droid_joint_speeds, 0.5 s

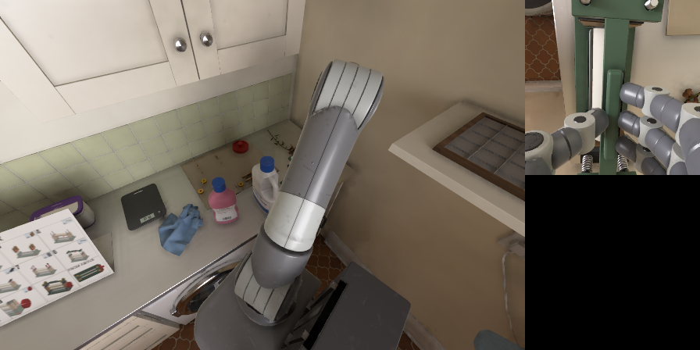R joints 81 35 12 88 -20 64 -69, 269 -585 227, 9 -3 -99, 95 -30 10, 8, tips 0 -16 175, 30 15 177, 0 15 178, -30 15 178. Torso joints 905. Base. Head -49 49. Camera -8 97 861, 43 -49 -76, -75 -66 0

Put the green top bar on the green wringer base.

[0.00, 0.02, 0.00, 0.01, 0.01, -0.04, 0.01, 1.00, 0.000, 0.000, 0.000, 0.000, 0.000, 0.000, 0.000, 0.000, 0.000, 0.000, 0.000, 0.000, 0.000, 0.000, 0.000, 0.000, 0.00, 0.00]
